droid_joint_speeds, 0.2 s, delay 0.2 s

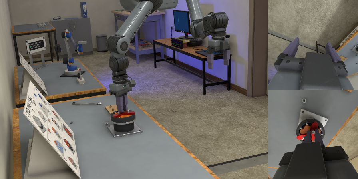R joints 81 -1 126 79 54 -3 -6, 428 -485 947, 0 1 -100, -26 96 1, 16. L joints 30 -12 -28 76 15 -108 16, 538 -4 1079, 0 0 -100, 0 -100 0, 94. Torso joints 634. Base. Camera 1768 -1245 1488, -82 50 -28, 54 84 -7

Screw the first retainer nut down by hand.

[-0.03, 0.04, -0.03, 0.24, 0.06, -0.17, -0.23, 0.83, 0.01, 0.00, 0.00, 0.00, 0.00, 0.00, 0.00, 0.00, -0.001, 0.000, 0.000, 0.00]
